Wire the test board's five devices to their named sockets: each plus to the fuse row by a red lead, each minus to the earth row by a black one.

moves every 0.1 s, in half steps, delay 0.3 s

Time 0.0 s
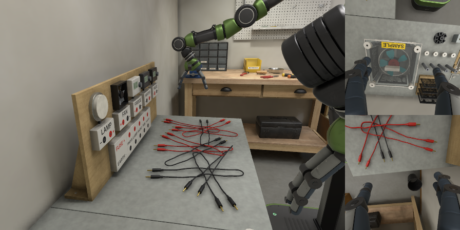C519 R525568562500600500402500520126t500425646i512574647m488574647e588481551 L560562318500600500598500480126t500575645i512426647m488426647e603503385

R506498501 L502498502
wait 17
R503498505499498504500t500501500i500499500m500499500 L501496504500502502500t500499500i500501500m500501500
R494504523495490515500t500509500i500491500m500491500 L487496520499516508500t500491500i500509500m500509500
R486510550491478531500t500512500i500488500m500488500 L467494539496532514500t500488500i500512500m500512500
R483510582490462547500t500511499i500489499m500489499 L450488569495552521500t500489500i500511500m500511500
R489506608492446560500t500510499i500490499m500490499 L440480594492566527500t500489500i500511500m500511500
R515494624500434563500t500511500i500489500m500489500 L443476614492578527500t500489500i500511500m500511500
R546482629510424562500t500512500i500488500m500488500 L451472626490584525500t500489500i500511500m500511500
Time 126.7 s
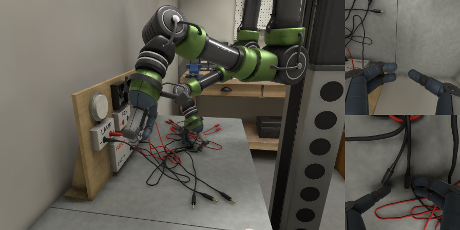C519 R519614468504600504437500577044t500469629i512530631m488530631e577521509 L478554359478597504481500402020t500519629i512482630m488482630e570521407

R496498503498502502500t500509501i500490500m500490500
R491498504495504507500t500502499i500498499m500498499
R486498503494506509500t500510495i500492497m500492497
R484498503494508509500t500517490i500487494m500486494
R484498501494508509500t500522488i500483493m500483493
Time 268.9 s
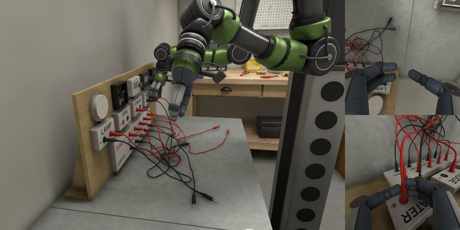C519 R475576518474585455484450415002t500490628i512507630m488511630e571520514 L498546373478597505481500402020t500519629i512482630m488482630e592516412

hold
hold
hold
hold
R489494504t500508495i500495497m500492497
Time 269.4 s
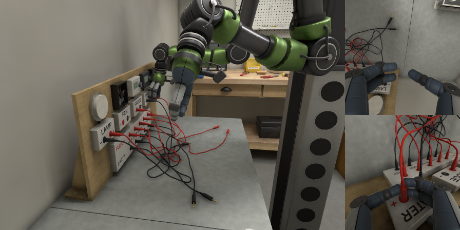C519 R474576518473585455484450415002t500491628i512507630m488511630e570520514 L498546373478597505481500402020t500519629i512482630m488482630e592516412

R498494502t500499500i500499500m500499500
R498494502t500499500i500501500m500501500
R500494502t500498500i500503500m500502500
R508482509t500497499i500504499m500503499
R521464514500502498500t500494500i500508499m500506499
R546442516502514498500t500493500i500508499
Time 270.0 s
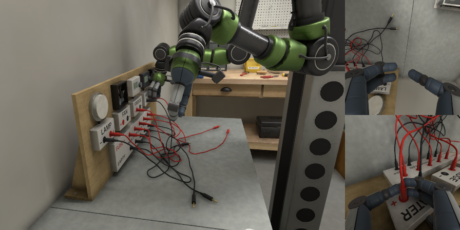C519 R474576518473585455484450415007t500488629i512510631m488513631e571520514 L497546373478597504481500402020t500519629i512482630m488482630e592516412

R569430511505528495500t500495501m500503500
R599434497511548492500t500498501i500502501
R623450484514562487500
R642480475516570487500
R649506471514572489500
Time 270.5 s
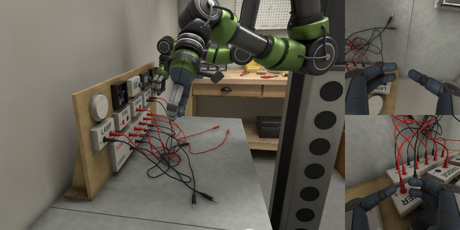C519 R483565520469587461472453417021t500480629i512519630m488518630e579521513 L497546374478597504481500402020t500519629i512482630m488482630e592516412

R649536471511572494500
R646556474507572497500
R642570477501572496500
R638574477497574493500
R634576478491576487500
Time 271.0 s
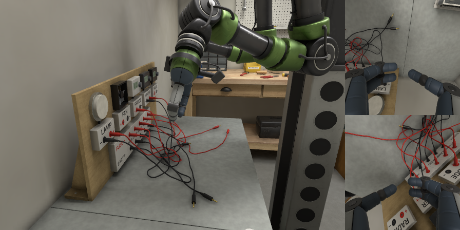C519 R511567515462591487432462437021t500480629i512518631m488518630e606519512 L497546373478597504481500402020t500519629i512482630m488482630e592516412

R632576477490578481500
R628576477489578476500
R626574478490578469500
R620572479489574465500
R612566480490568461500
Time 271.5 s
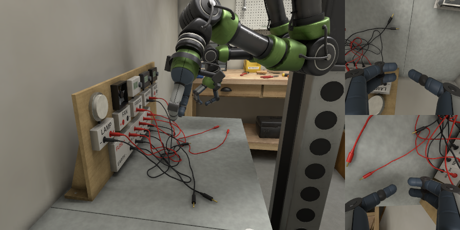C519 R538582511467594502407468482021t500481629i512518631m488518630e624512517 L497546374478597504481500402020t500519629i512482630m488482630e592516412

R599558483491558465500
R581548486492546469500
R553532492494530479500
R527516495
hold
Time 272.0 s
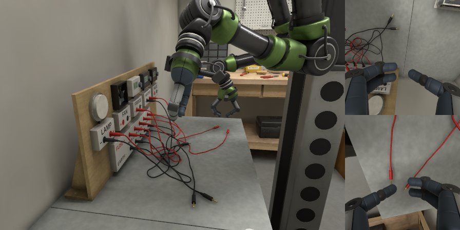C519 R561596507493600506404491528021t500480629i512518631m488518630e628510516 L497546374478597504481500402020t500519629i512482630m488482630e592516412

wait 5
R498500500
hold
hold
hold
R500516498500500498500
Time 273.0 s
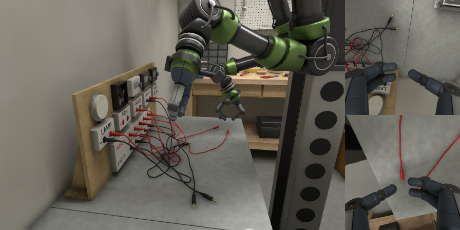C519 R564598507498600504406497534021t500481629i512518631m488518630e628510514 L497546374478597504481500402020t500519629i512482630m488482630e592516412

R497534496499500496500
R497552496498500492500
R495562495498500490500
R497564496
R497558496499500494500
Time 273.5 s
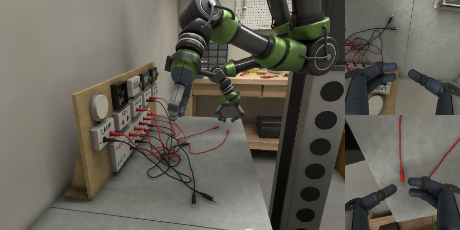C519 R564602506500600504406499534021t500481629i512518631m488518630e626511514 L497546373478597504481500402020t500519629i512482630m488482630e592516412

R500546498
R500534500
R500526500
R500518500
R502512500
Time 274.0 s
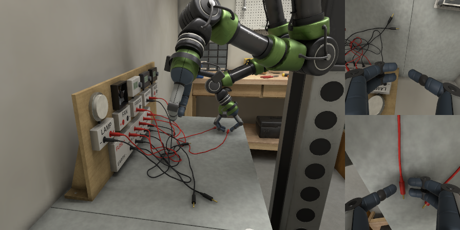C519 R563613506504600503406503534021t500481629i512518631m488518630e618515514 L497546374478597504481500402020t500519629i512482630m488482630e592516412

hold
hold
Rt500500501
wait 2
Rt500504501i500496501m500495500
hold
Rt500504501i500496501
Rt500504501i500496501m500495500
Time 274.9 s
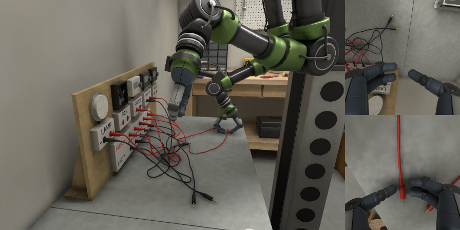C519 R563615506504600503406503534019t500482629i512517630m488518630e618515513 L497546373478597504481500402020t500519629i512482630m488482630e592516412

Rt500504501i500496501
Rt500504501i500496500m500495500
Rt500499501i500496501m500501500
Rt500499500i500500501m500499499
Rt500503498i500498499m500496498
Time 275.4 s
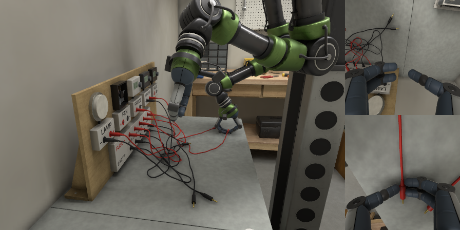C519 R563615505504600503406503534007t500487629i512511630m488512631e618515513 L497546373478597504481500402020t500519629i512482630m488482630e592516412

Rt500508496i500496498m500493497
Rt500510495i500494497m500492496
hold
hold
hold
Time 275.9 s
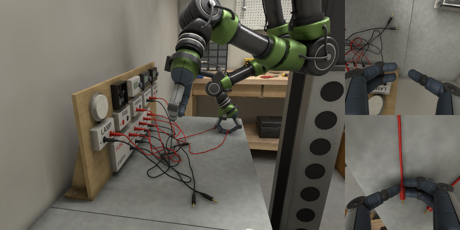C519 R563615506504600503406503534005t500488627i512510629m488510630e617515513 L497546373478597504481500402020t500519629i512482630m488482630e592516412

R500490502
R499472506502496500500
R496452521500486502500
R491436538501472506500
R484428564503454514500
R477424584506438519500
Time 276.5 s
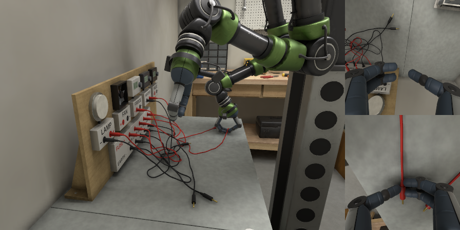C519 R563612507504600504405502532004t500489627i512510630m488511630e619514513 L497546374478597504481500402020t500519629i512482630m488482630e592516412

R472422599507428517500
R467424604510424510500
R453426603511422502500
R435430594511424494500
R414436580508426490500
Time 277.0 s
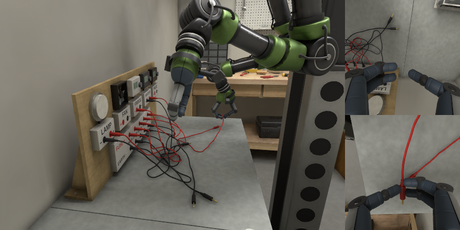C519 R558597523491600505401492492004t500489627i512510630m488511630e625511505 L497546373478597504481500402020t500519629i512482630m488482630e592516412

R397440567506430489500t500507496i500493496m500492496
R384446555504432487500
R378448546502436487500
R376452534500434490500
R375454526499434494500
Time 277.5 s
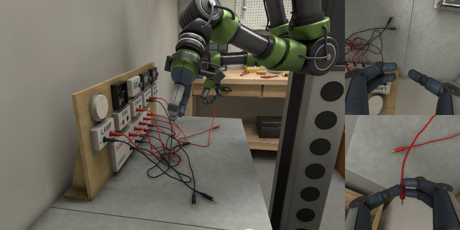C519 R541584539494600505417498444002t500491626i512510630m488510630e612516505 L497546374478597504481500402020t500519629i512482630m488482630e592516412

R374456514499430496500
R373458506500430500500
R371462498500428500500
R371470496500430500500
R381484496500442500500
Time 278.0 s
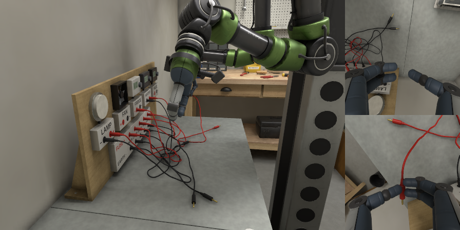C519 R515575544497600502452501412002t500491626i512510630m488510630e593521510 L497546374478597504481500402020t500519629i512482630m488482630e592516412

R396502498498458502500
R423516501498476502500
R448524504
R472518503
hold
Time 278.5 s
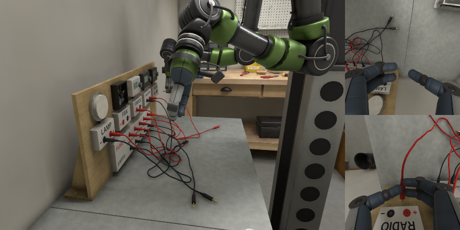C519 R492573543497600500487500401002t500491626i512510630m488510630e577521513 L497546374478597504481500402020t500519629i512482630m488482630e592516412

hold
hold
hold
hold
hold
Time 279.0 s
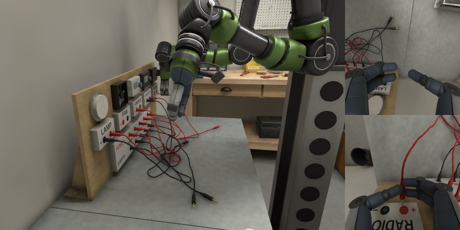C519 R488575544496600500489500401002t500491626i512510630m488510630e574521513 L497546374478597504481500402020t500519629i512482630m488482630e592516412

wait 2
R502496500500498498500
R500492500501498496500
R498488498501498494500
R496486499500498492500
R493488497498498492500
R492492500
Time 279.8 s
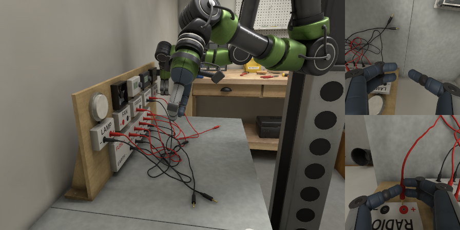C519 R488575544498600501490500401002t500491626i512510630m488510630e573520513 L497546374478597504481500402020t500519629i512482630m488482630e592516412

R490496500
R490500502
R490504502
R492506502
R492506502
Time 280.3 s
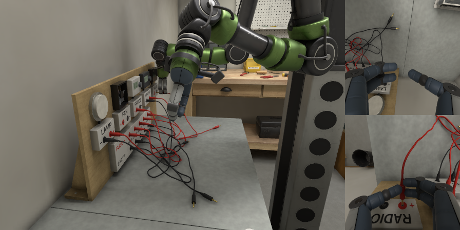C519 R486573543501600500490500400002t500491626i512510630m488510630e569520514 L497546374478597504481500402020t500519629i512482630m488482630e592516412

R492504502
R494502501
R494500501
R494498501
R492498502
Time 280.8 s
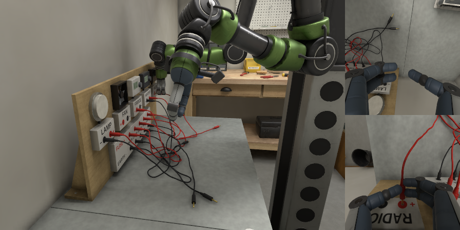C519 R484575544501600500490500400002t500491626i512510630m488510630e567520514 L497546374478597504481500402020t500519629i512482630m488482630e592516412

R490498502
hold
R502498500
hold
hold
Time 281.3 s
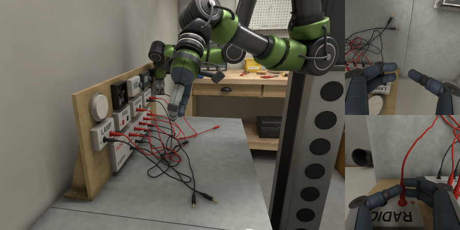C519 R483575544502600500490500400002t500491626i512510630m488510630e566519514 L497546374478597504481500402020t500519629i512482630m488482630e592516412

hold
hold
hold
hold
R502500500
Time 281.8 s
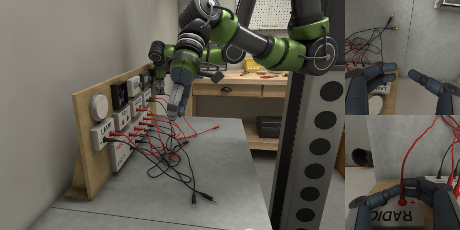C519 R483574544501600500490500400002t500490626i512510630m488510630e566519514 L497546374478597504481500402020t500519629i512482630m488482630e592516412

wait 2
R498498500
R494496501500498502500
R488496502501498504500
R484494503501498506500
R482494503502500508500
R482496503502500508500
R482496503502500510500
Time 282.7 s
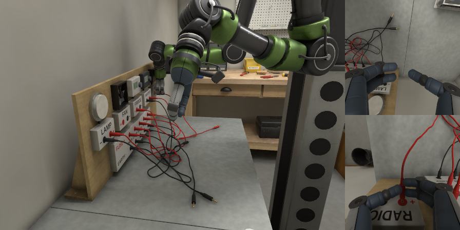C519 R482574544500600500491500400002t500490627i512510630m488510631e566519514 L497546374478597504481500402020t500519629i512482630m488482630e592516412

R482498503502500510500
R478498504502500510500
R476498505
R475498507
hold
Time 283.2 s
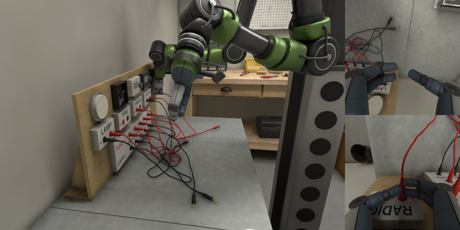C519 R481574545495600501491501400002t500490627i512510630m488510631e566519514 L498546373478597505481500402020t500519629i512482630m488482630e592516412

R481498506
hold
hold
R491498504t500505498i500495498m500494497
R498498502t500501499i500499499m500499499
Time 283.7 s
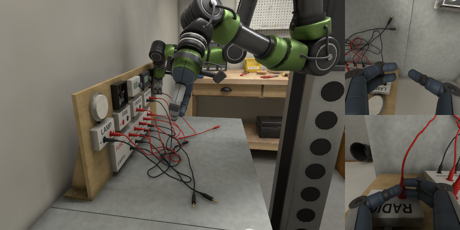C519 R480574545494600501491501400003t500491626i512510630m488510631e566519514 L498546373478597505481500402020t500519629i512482630m488482630e592516412

R500498500t500499500i500501500m500501500
R502496500t500497500i500503500m500503500
R507480497t500496501i500504500m500504500
R519462492500502500500t500494501i500506500m500507500
R543454480500518500500t500494502i500506501m500505500
R569456466500536502500i500504501
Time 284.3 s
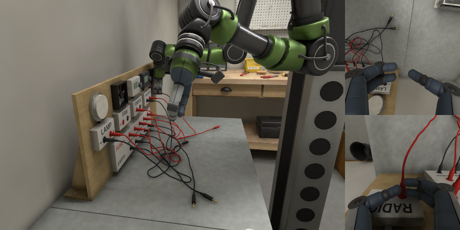C519 R480573545493600501491501400007t500488627i512512630m488513631e567520514 L497546374478598504481500402020t500519629i512482630m488482630e592516412

R594472449501556506500t500497502
R611488434500568512500t500498501
R621504420497570529500
R621514409492568544500
R606522404485566550500
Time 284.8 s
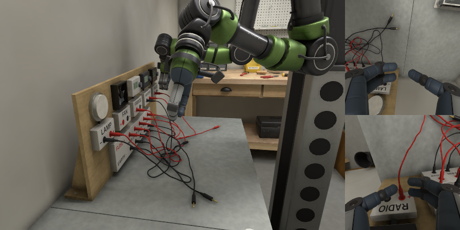C519 R493566537491600504466500406019t500482629i512518631m488518631e578521512 L497546374478597504481500402020t500519629i512482630m488482630e592516412

R583526403474568546500
R557532405464572537500
R538534409459574528500
R525536416457576519500
R519534419455578509500
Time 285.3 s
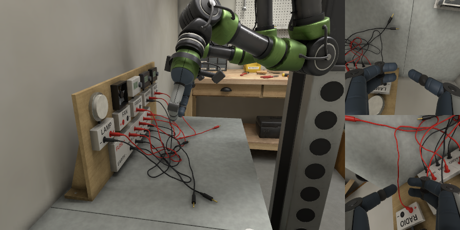C519 R512570519464593504430476433019t500481629i512518631m488518631e605519514 L498546373478597504481500402020t500519629i512482630m488482630e592516412

R515534420457580498500
R515534420459580490500
R509536419462580481500
R505542418466580474500
R496550413474578462500
